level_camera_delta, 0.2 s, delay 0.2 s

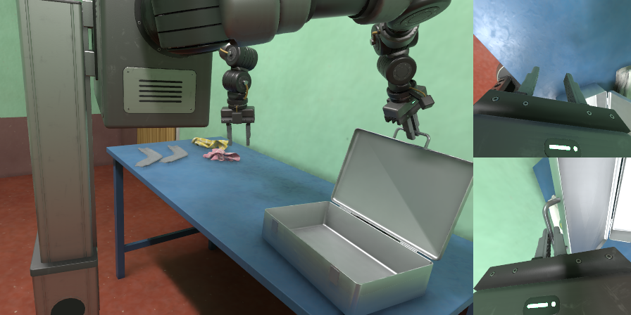R 493 182 947, 51 82 26, -73 57 -37, 8. L 32 307 1204, 12 99 8, 99 -11 -10, 50. Base. Camera 541, 2 29 96, 100 -8 0

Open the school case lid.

R509505505500499500498 L500500500 B500500500
